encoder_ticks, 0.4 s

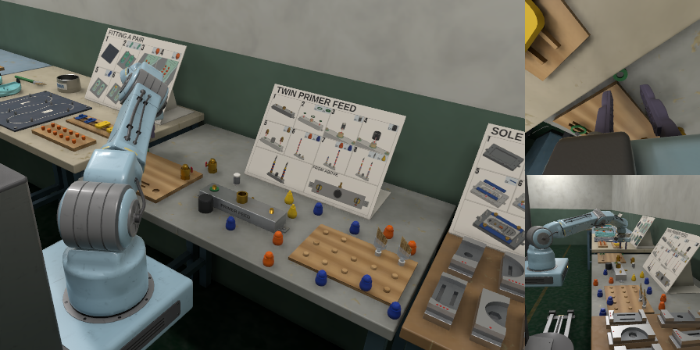R joints -31 73 36 40 -62 89 -37, 589 475 61, 0 0 -100, 91 -41 0, 36. Torso joints 506. Base. Camera -341 -562 662, 76 45 -47, 54 -84 7
1690,2874,2461,2505,1344,3058,1627,36,506,0,0,2048

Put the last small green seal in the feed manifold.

1692,2876,2462,2512,1346,3046,1635,36,506,0,0,2048
